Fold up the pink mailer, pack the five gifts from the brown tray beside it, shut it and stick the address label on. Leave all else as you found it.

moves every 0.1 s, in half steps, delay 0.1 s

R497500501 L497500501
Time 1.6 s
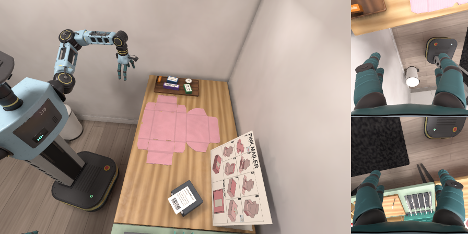C553 R389683239500600500526500596112t519434631i519566631m481566631r481434631e314638241 L431679473500600500473500404112t519566631i519434631m481434631r481566631e356637483

R497496501 L497496501
R497488501e500488500 L497488501e500488500
R498476499e500476500 L498474499e500476500
R498462499e500462500 L498460499e500460500
R497450501e500452500 L498448499e500452500
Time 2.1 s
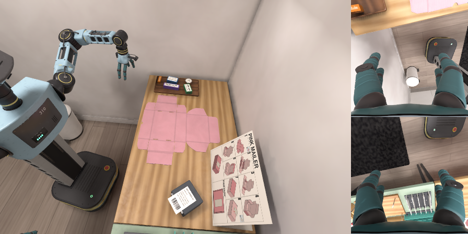C553 R389681239500600500526500596112t519434631i519566631m481566631r481434631e314635241 L431677473500600500473500404112t519566631i519434631m481434631r481566631e356634483

R497436501e502442501 L497436501e502446501
R497432501e502438501 L497432501e502444501
R499432502e502438501 L497434501e502442501
R499438502e500440500 L499440502e500442500
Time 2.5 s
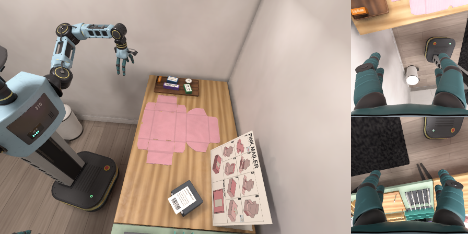C553 R389671239500600500526500596112t519434631i519566631m481566631r481434631e314625241 L431667473500600500473500404112t519566631i519434631m481434631r481566631e357625483

R497442501e500442500 L499442502e500442500
R498444499e500444500 L497444501e500442500
R498442499e500444500 L497442501e500442500
R497442501e500444500 L497442501e500442500
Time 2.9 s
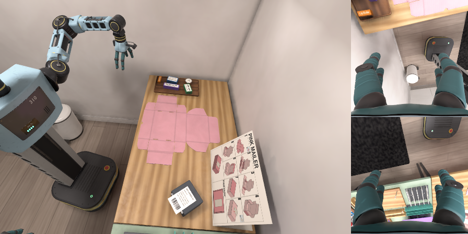C553 R390661239500600500526500596112t519434631i519566631m481566631r481434631e314616241 L431657473500600500473500404112t519566631i519434631m481434631r481566631e357615483

R497442501e500442500 L497442501e500442500
R497440501e500442500 L498440499e500442500
R497442501e500442500 L498442499e500442500
R497442501e500442500 L498442499e500442500
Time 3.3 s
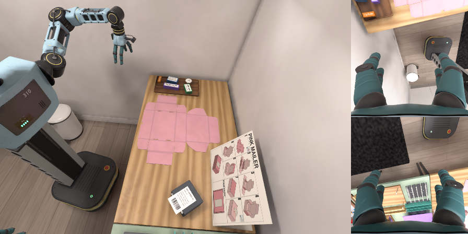C553 R389652239500600500526500596112t519434631i519566631m481566631r481434631e314609241 L431649473500600500473500404112t519566631i519434631m481434631r481566631e357608483

R497444501e500442500 L497444501e500442500
R497444501e500442500 L497444501e498442499
R497444501e500444500 L497444501e500444500
R497446501e500446500 L497446501e500444500
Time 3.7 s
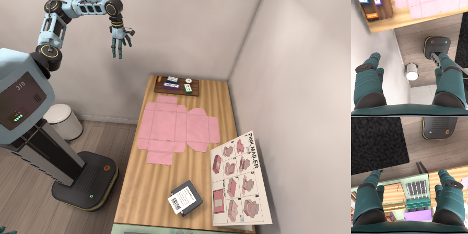C553 R389643239500600500526500596112t519434631i519566631m481566631r481434631e314599241 L431639473500600500473500404112t519566631i519434631m481434631r481566631e357598483

R497452501e498450499 L497452501e497446501
R497464501e499458497 L497464501e497454501
R498478499 L497478501e497470501
hold
